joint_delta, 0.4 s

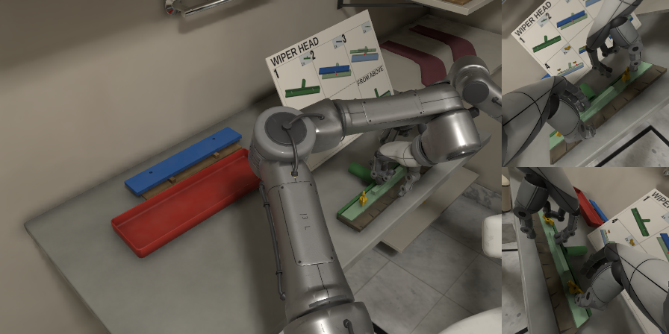R joints 66 53 -33 101 95 -84 -12, 659 -171 48, -1 0 -100, 33 94 0, 41, tips 14 20 135, 25 77 135, 7 78 135, -11 43 71. L joints 109 26 -77 91 -106 101 -72, 556 -86 50, 3 1 -100, -92 -39 -3, 38, tips 14 -24 134, 26 -78 135, 7 -78 135, -11 -43 71. Torso joints 444. Base. Camera -143 410 752, 76 -18 -63, -25 -97 -2

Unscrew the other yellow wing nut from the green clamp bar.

R501498499496498500498497t501503500i500501500m500500501r500500499 L488499498497503492496505t500500499i500496502m501495504r500500500 T499 B500500500
